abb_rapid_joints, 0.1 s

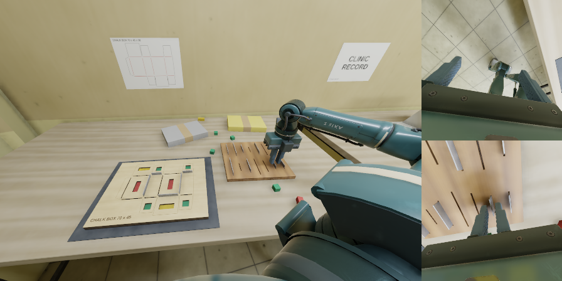R joints 97 102 -96 114 -91 91 43, 302 -495 44, 0 0 -100, -51 -86 0, 15. L joints 75 80 -58 118 -84 107 -124, 360 369 127, 0 0 -100, 30 -95 0, 110. Torso joints 329. Base. Head -34 35. Camera 102 -50 425, 68 -46 -57, -56 -83 0
T_ROB_R: MoveAbsJ [96.7,102.2,-96.1,113.9,-91.2,91.0,42.6], vmax, fine, tool0;
T_ROB_R: g_MoveTo 15.0;
T_ROB_L: MoveAbsJ [75.2,79.7,-57.7,117.9,-84.1,106.8,-124.5], vmax, fine, tool0;
T_ROB_L: g_MoveTo 110.0;
Set_torso [329.2];
Set_base [0.0,0.0,0.0];
Set_head [-34.3,34.5];

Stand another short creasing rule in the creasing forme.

T_ROB_R: MoveAbsJ [95.9,102.1,-97.0,113.6,-91.7,89.4,42.5], vmax, fine, tool0;
T_ROB_R: g_MoveTo 0.0;
Set_base [-0.1,-0.1,0.0];
